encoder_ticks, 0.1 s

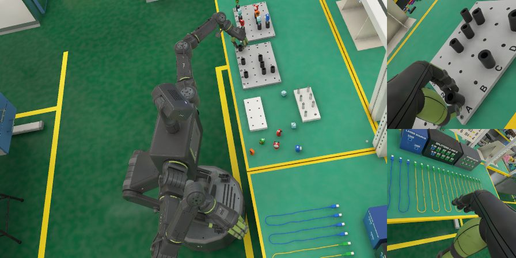R joints 141 81 -84 116 -88 115 -131, 316 -401 332, 0 0 -100, 94 -34 0, 96, tips 15 -12 123, 21 106 124, 4 106 125, -13 107 122, -28 104 102. L joints 90 108 -92 55 125 -72 -68, 221 744 53, 0 0 -100, -99 15 0, 17, tips 15 -31 124, 23 -63 125, 6 -64 125, -10 -43 56, -22 -42 51. Torso joints 280. Camera 519 -871 1750, -24 51 -83, 97 15 -19
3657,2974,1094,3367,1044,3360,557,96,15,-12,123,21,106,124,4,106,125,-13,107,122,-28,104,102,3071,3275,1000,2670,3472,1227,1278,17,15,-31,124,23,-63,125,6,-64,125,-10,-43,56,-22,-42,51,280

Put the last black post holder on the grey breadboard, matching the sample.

3657,2974,1094,3367,1043,3360,557,96,15,-12,123,21,106,124,4,106,125,-13,107,122,-28,104,102,3073,3276,991,2670,3476,1232,1274,2,16,-43,121,22,-58,124,6,-57,123,-10,-43,56,-22,-42,51,280
